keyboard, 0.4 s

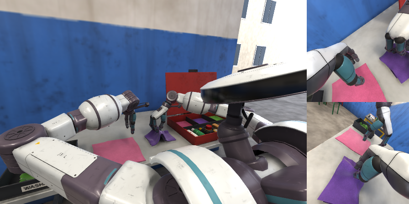R 40 468 928, -1 100 -1, -91 -1 -41, 4, tips 22 40 154, 30 65 155, 6 65 155. L -135 429 864, 3 100 1, 35 0 -94, 65, tips 21 -15 154, 30 -101 155, 6 -100 155. Base. Camera 1361, 1 28 96, 100 -2 0

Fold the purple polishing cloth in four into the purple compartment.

R> d1 r5 x4 L> x1
